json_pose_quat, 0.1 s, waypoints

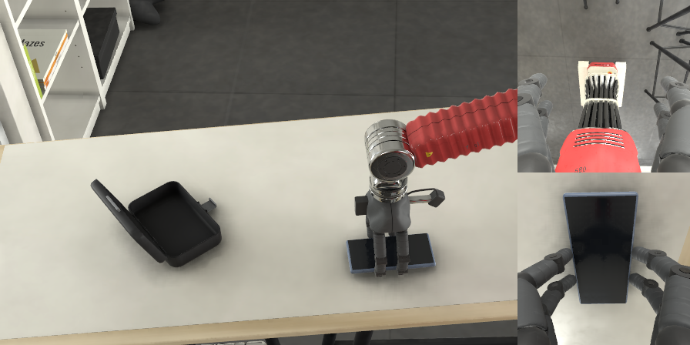R 322 -519 26, 0 0 -100, -17 98 0, 67, tips 18 -43 147, 18 40 147, -18 40 147, -18 -44 147. L 472 -11 192, 0 0 -100, 0 -100 0, 126, tips 18 74 147, 18 -74 147, -18 -74 147, -18 74 147. Camera 328 438 1179, 14 -69 -71, -99 -12 -8
{"right": {"position": [0.322, -0.519, 0.026], "rotation": [0.000, 0.088, -0.996, -0.002], "gripper": 0.067, "thumb": [0.018, -0.043, 0.147], "index": [0.018, 0.040, 0.147], "middle": [-0.018, 0.040, 0.147], "ring": [-0.018, -0.044, 0.147]}, "left": {"position": [0.472, -0.011, 0.192], "rotation": [0.001, -1.000, 0.000, 0.001], "gripper": 0.126, "thumb": [0.018, 0.074, 0.147], "index": [0.018, -0.074, 0.147], "middle": [-0.018, -0.074, 0.147], "ring": [-0.018, 0.074, 0.147]}}

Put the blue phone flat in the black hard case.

{"right": {"position": [0.329, -0.518, 0.058], "rotation": [0.000, 0.080, -0.997, -0.003], "gripper": 0.053, "thumb": [0.018, -0.033, 0.146], "index": [0.018, 0.026, 0.145], "middle": [-0.018, 0.027, 0.145], "ring": [-0.018, -0.033, 0.146]}, "left": {"position": [0.472, -0.010, 0.191], "rotation": [0.000, -1.000, 0.000, 0.000]}}
